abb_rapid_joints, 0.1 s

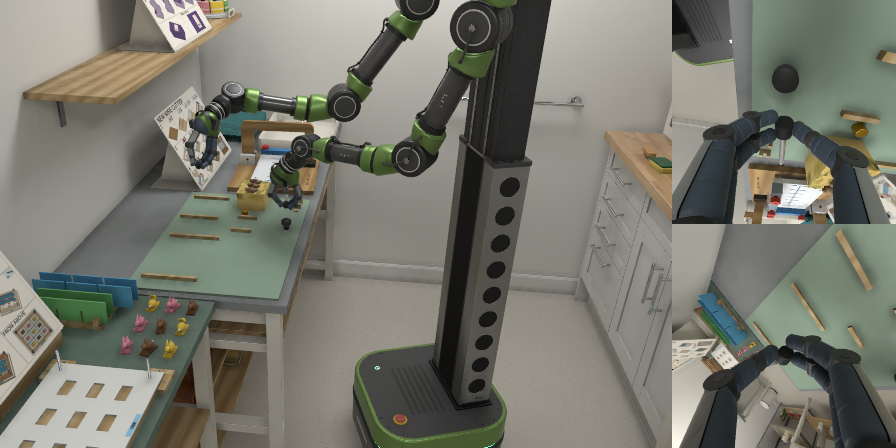R joints 10 27 72 61 -57 122, 747 -187 238, 32 41 -85, -71 -48 -51, 9, tips 0 -14 145, 12 11 146, -12 14 147. L joints -43 15 73 -11 -47 -140, 482 -184 81, -7 -27 -96, 97 -23 -1, 14, tips 0 16 145, 12 -15 147, -12 -15 146. Torso joints 816. Base. Camera 772 1613 949, -22 -86 -46, -97 23 3
T_ROB_R: MoveAbsJ [9.6,27.0,71.5,61.0,-57.5,122.2], vmax, fine, tool0;
T_ROB_R: g_MoveTo 9.3;
T_ROB_R: Set_thumb [0.0,-14.0,145.5];
T_ROB_R: Set_index [11.5,10.5,145.8];
T_ROB_R: Set_middle [-11.5,14.2,147.2];
T_ROB_L: MoveAbsJ [-43.5,15.4,72.8,-10.6,-46.9,-139.8], vmax, fine, tool0;
T_ROB_L: g_MoveTo 13.6;
T_ROB_L: Set_thumb [0.0,16.0,144.6];
T_ROB_L: Set_index [11.5,-14.8,146.6];
T_ROB_L: Set_middle [-11.5,-14.6,146.3];
Set_torso [815.8];
Set_base [0.0,0.0,0.0];

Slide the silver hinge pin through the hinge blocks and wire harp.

T_ROB_R: MoveAbsJ [9.6,27.1,71.4,60.9,-57.5,122.2], vmax, fine, tool0;
T_ROB_R: g_MoveTo 0.0;
T_ROB_R: Set_thumb [0.0,-12.0,144.5];
T_ROB_R: Set_index [11.5,10.8,146.0];
T_ROB_R: Set_middle [-11.5,9.4,145.3];
T_ROB_L: MoveAbsJ [-36.7,12.3,79.2,-8.4,-49.1,-144.1], vmax, fine, tool0;
T_ROB_L: g_MoveTo 0.0;
T_ROB_L: Set_thumb [0.0,1.5,138.7];
T_ROB_L: Set_index [11.5,-2.9,142.1];
T_ROB_L: Set_middle [-11.5,-3.5,142.0];
Set_base [-0.1,-0.2,0.0];
